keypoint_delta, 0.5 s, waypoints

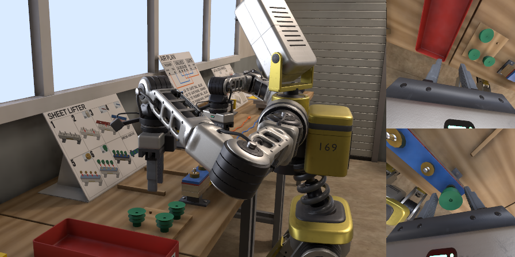R 90 402 1408, 0 100 -1, -63 1 78, 64. L -79 343 896, 0 100 0, 16 0 99, 43. Base. Camera 526, 0 24 97, 100 -2 0

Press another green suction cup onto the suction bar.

R505460515499500499501500501 L510520535497500526503500474
